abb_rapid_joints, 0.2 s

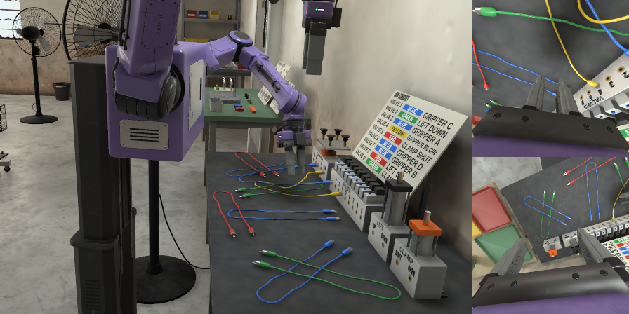R joints 170 32 42 105 4 -108 78, 391 -163 459, 0 0 -100, 0 100 0, 94. L joints 125 67 35 128 -76 -55 3, 412 217 106, 14 -28 -95, 91 42 1, 24. Torso joints 832. Base. Camera 305 -1079 541, -6 95 -30, 100 8 5
T_ROB_R: MoveAbsJ [169.7,32.1,42.1,105.4,4.2,-108.4,78.2], vmax, fine, tool0;
T_ROB_R: g_MoveTo 94.0;
T_ROB_L: MoveAbsJ [124.5,67.0,35.0,128.2,-76.0,-54.5,3.2], vmax, fine, tool0;
T_ROB_L: g_MoveTo 24.1;
Set_torso [832.3];
Set_base [0.0,0.0,0.0];

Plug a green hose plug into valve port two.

T_ROB_R: MoveAbsJ [169.6,32.2,42.1,105.6,4.0,-108.2,78.1], vmax, fine, tool0;
T_ROB_L: MoveAbsJ [121.8,68.9,37.7,127.8,-71.2,-58.1,-10.5], vmax, fine, tool0;
Set_torso [833.6];
Set_base [-0.1,0.0,0.0];
